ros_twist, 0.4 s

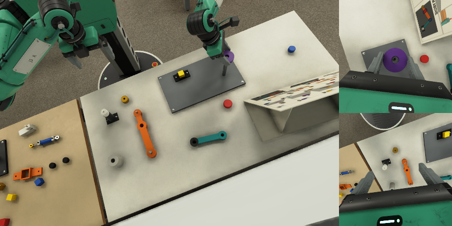R 418 74 318, 0 0 -100, 0 100 0, 110. L 445 545 159, 17 47 -87, 94 -34 0, 57. Camera 899 310 891, -36 -5 -93, 23 96 -14

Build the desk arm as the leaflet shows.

right_twist: {linear: {x: 0.000, y: 0.000, z: 0.000}, angular: {x: 0.00, y: 0.00, z: 0.00}}
right_gripper: {position: 0.110}
left_twist: {linear: {x: -0.001, y: -0.001, z: -0.016}, angular: {x: 0.00, y: 0.00, z: 0.00}}
left_gripper: {position: 0.047}
